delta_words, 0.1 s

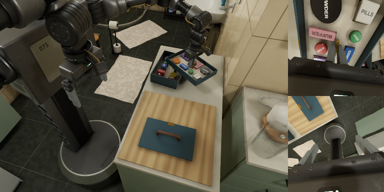R -156 408 368, 0 100 0, -50 0 -86, 110. L 292 744 874, 0 100 0, -82 0 -58, 8. Camera 868, 0 77 64, 100 0 0

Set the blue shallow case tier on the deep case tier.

R left 1 tipaway 0 L left 12 up 2 away 7 ccw 9 close 7
